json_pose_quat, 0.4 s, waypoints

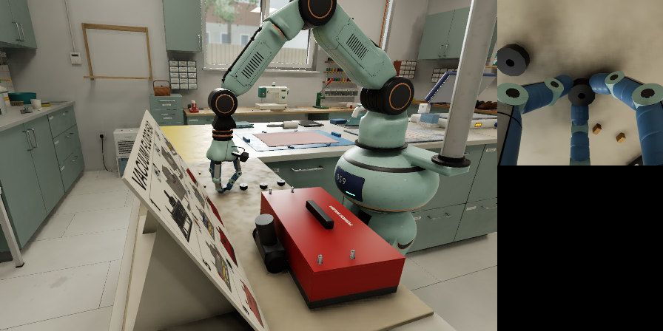R 531 -17 28, 0 0 -100, 100 -4 0, 19, tips 0 -16 146, 16 10 146, -16 9 146. Base. Camera 690 705 353, -30 -90 -33, -95 31 2
{"arm": {"position": [0.531, -0.017, 0.028], "rotation": [0.000, 0.720, 0.694, 0.000], "gripper": 0.019, "thumb": [0.000, -0.016, 0.146], "index": [0.016, 0.010, 0.146], "middle": [-0.016, 0.009, 0.146]}, "base": [0.000, 0.000, 0.000]}

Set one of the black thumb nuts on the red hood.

{"arm": {"position": [0.531, -0.016, 0.055], "gripper": 0.004, "thumb": [0.000, -0.004, 0.141], "index": [0.000, 0.001, 0.138], "middle": [-0.002, 0.001, 0.138]}}
